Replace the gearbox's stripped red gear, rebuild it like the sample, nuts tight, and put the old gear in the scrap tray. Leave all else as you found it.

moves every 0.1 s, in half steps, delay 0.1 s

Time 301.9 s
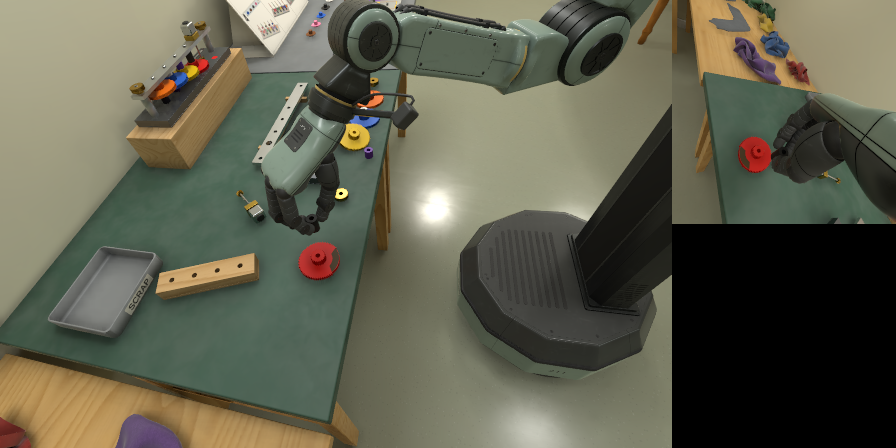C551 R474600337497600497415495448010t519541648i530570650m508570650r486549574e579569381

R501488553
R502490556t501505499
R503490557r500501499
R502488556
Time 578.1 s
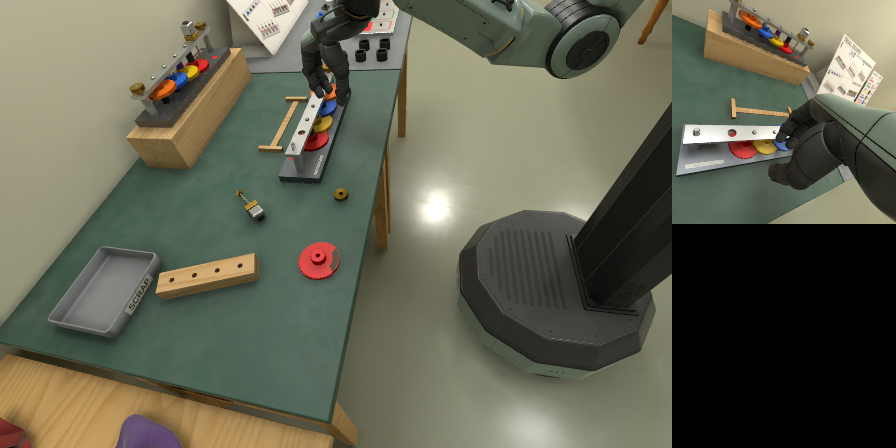C551 R484590404500600499435501576036t520529649i531583650m508584650r487548580e582572391

R503510444500474500500
R501512443500474500500
R499514442500474500500
R499514442498474499500
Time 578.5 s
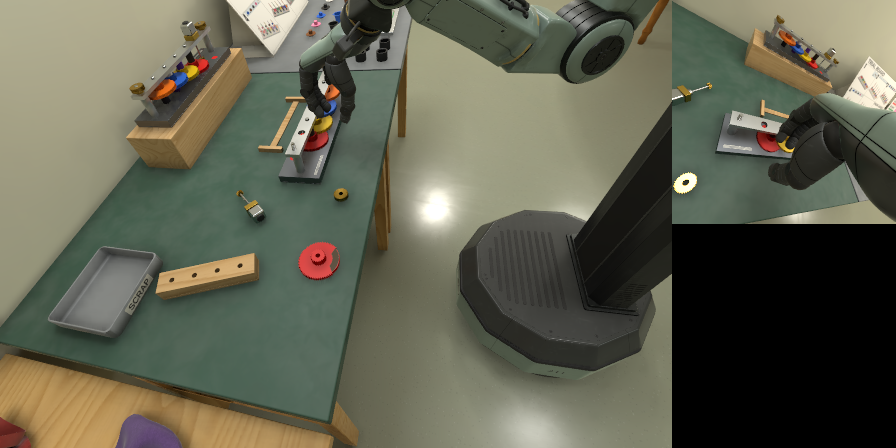C551 R484593391500600500421500561036t520529649i531583650m508584650r487548580e586573389

R500512441497474501500
R499514440499474502500
R499514442500474500500
R499512442498474499500
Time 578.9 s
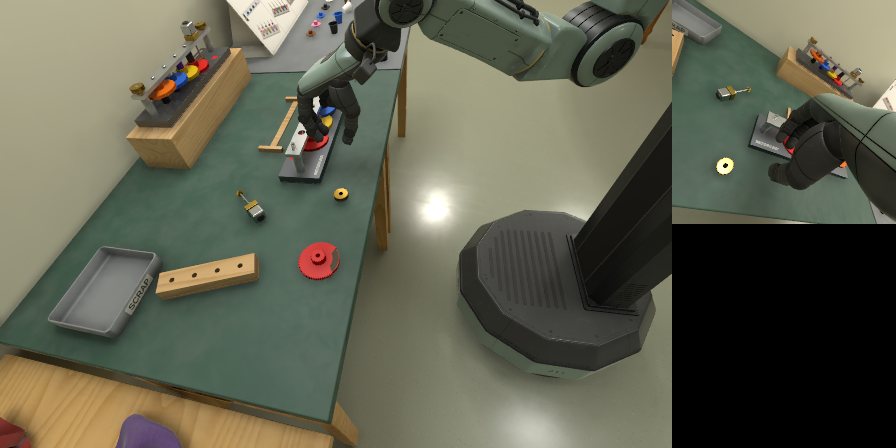C551 R484596378500600500410500544036t520529649i531583650m508584650r487548580e589574387

R500516445497476501500
R498524451499476502500
R501536462500480500500
R499546476500486500500
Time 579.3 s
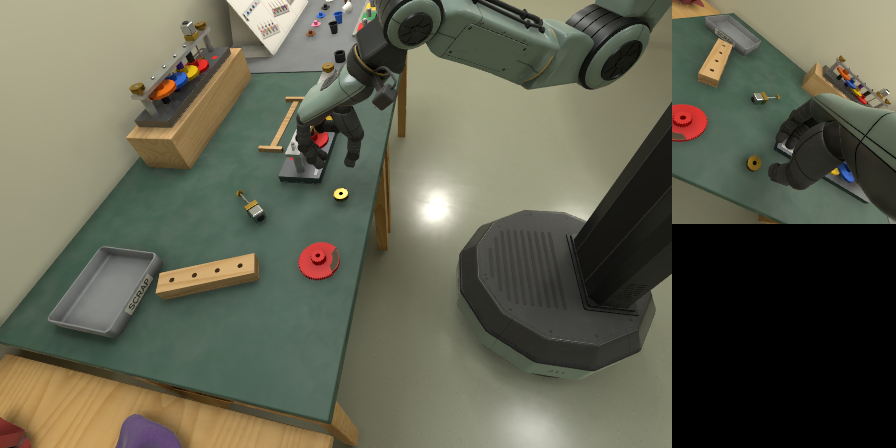C551 R484600367500600500403500526036t520529649i531583650m508584650r487548580e590574385

R497546486497492501500
R500542493
R501534498
R500524500
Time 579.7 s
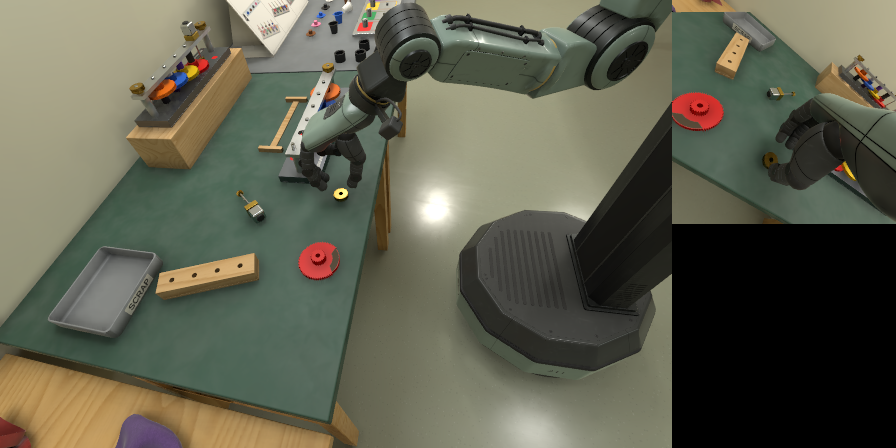C551 R484610364501600499402501521036t520529649i531583650m508584650r487548580e593575385

hold
R500502500
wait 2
R500500500
R502502501
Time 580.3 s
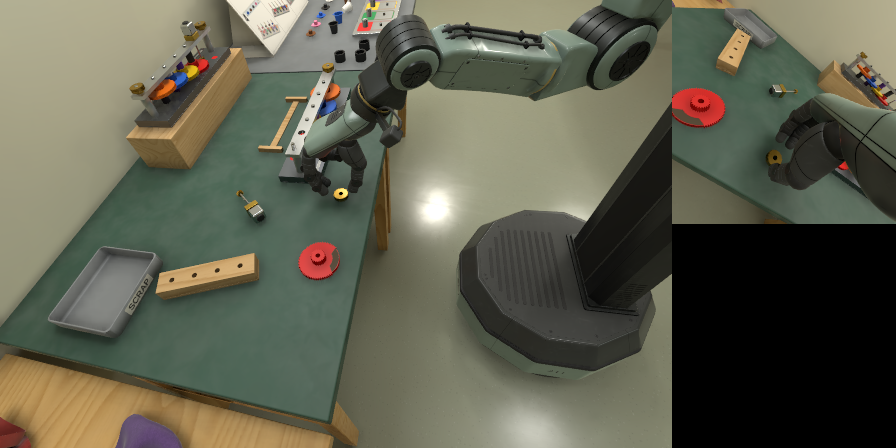C551 R483612364500600499402501521036t520529649i531583650m508584650r487548580e594576386

R503506499
R504508498
R501508498t500502500i500498500m500498500
R500508500t500504499m500498499
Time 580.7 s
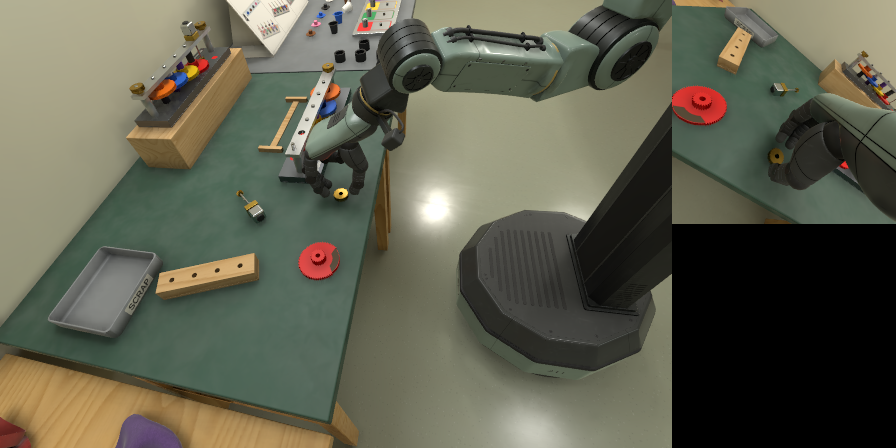C551 R484614363500600499402501521035t520529649i531583650m508584650r487548580e594576386

R500510500t500510498i499496499m500495498r500501497
R500508500t499500500i500499500m500499500r500501500
R500504500t500498501r500500501
R500504500i500502501
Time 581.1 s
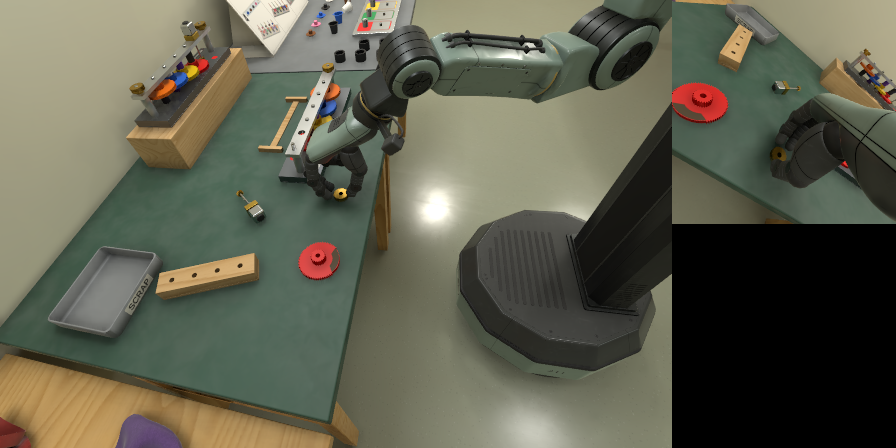C551 R484615363500600499402501521027t519534648i530580650m508580649r487549579e595576386

R500504500t500498500i500501500
R500502500
R502502501
hold
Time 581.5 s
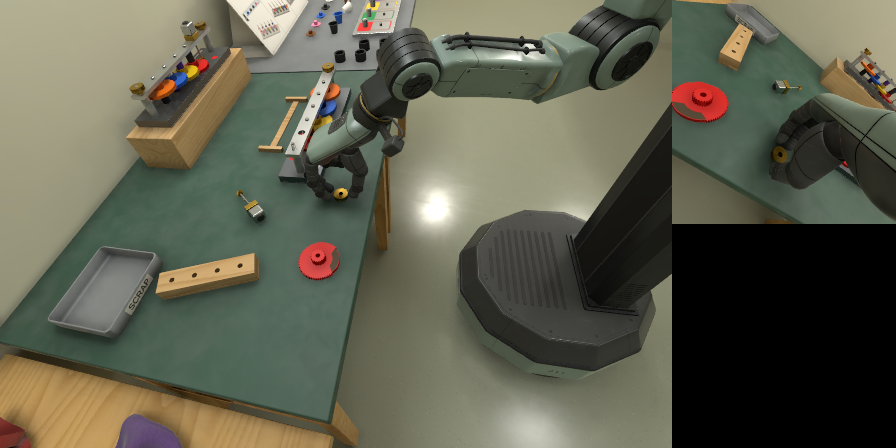C551 R484616363500600499402501521031t519531649i531581650m508581650r487548580e595576386

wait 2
Rt500503500i500497500m500496500
Rt500505500i500496500m500495500
Ri500496500m500495500
Rt500504500i500496500m500495500
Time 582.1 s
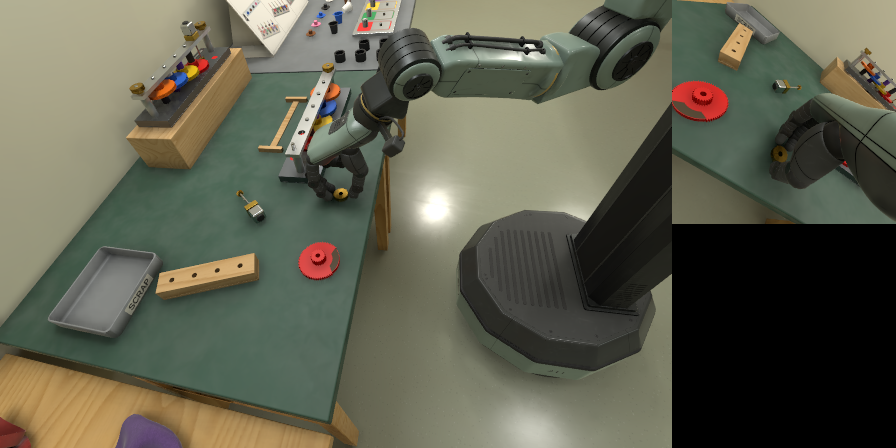C551 R484616363500600499402501521026t520533648i531579650m508578650r487548580e595576386

Rt500504500i500496500m500495500
Rt500499500i500496500m500499500
Rt500501500i500499500m500499499
Rt500506498i500499499m500497498r500500498
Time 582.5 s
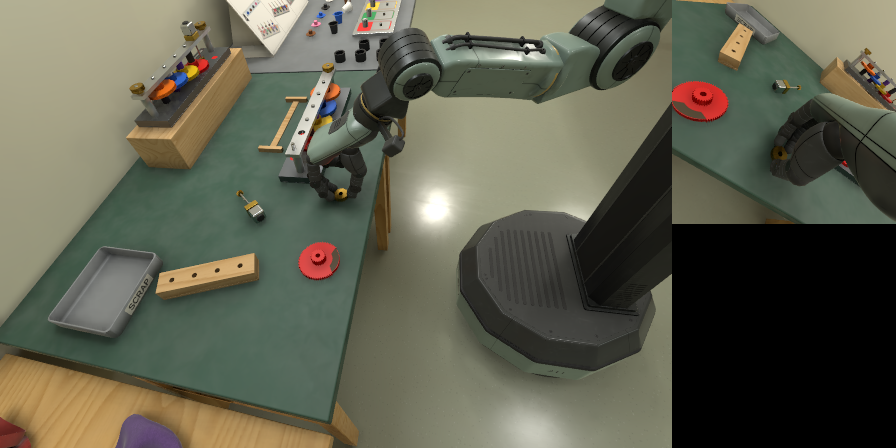C551 R484616363500600499402501521021t520535649i531575650m508575651r487548580e595576386

Rt501510497i499498499m500495498r500500496
Rt501508498m500497499
Rm500496499r500500496
Rt500506499i500497499r500500497
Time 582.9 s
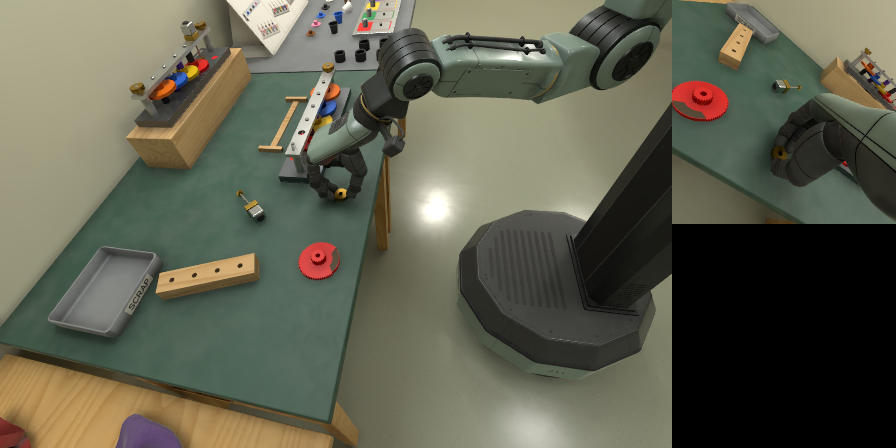C551 R484616363500600499402501521019t520537648i530576650m508574650r487548577e595576386

Rr500500497
Rr500500497
hold
R500496500r500501497
